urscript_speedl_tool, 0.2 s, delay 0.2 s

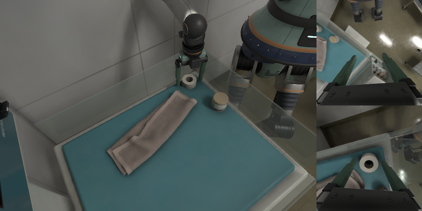R 84 552 509, -1 100 1, 97 0 23, 79. L 426 269 296, 0 100 0, 98 0 -21, 80. Camera 573, -5 81 58, 100 7 0

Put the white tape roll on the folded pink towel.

speedl(in_tool([0.000, 0.000, 0.000, 0.00, 0.00, 0.00]), a=5) # right
rq_move(18) # right
speedl(in_tool([0.000, 0.000, 0.000, 0.00, 0.00, 0.00]), a=5) # left
rq_move(0) # left
